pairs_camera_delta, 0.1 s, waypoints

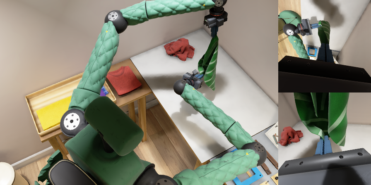R 369 -100 1764, 66 -34 67, 74 48 -48, 2. L 391 -305 1540, 10 67 74, 88 -40 24, 2. Base. Camera 1620, -4 -57 -82

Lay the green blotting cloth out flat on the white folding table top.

R: position x=-1 y=+13 z=-34 rotation rx=-9.4 ry=-6.2 rz=-5.9 grip=-2 | L: position x=-6 y=-5 z=+14 rotation rx=+0.1 ry=-0.1 rz=+0.0 grip=-2 | base forward=+0 left=+0 turn_left=+0.0
